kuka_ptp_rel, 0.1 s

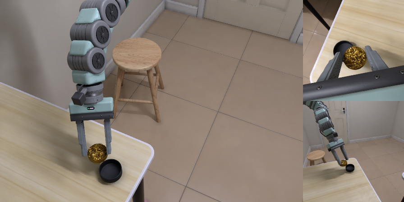R joints -15 -6 -29 27 -35 -19 140, 464 270 85, 46 28 -84, 52 -85 1, 56. Torso joints 529. Camera 780 592 779, -59 -29 -75, -44 90 0

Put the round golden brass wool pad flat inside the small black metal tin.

PTP_REL {A1 1.21, A2 0.40, A3 0.24, A4 -1.04, A5 -1.37, A6 0.58, A7 2.37}
GRIP(50.0)
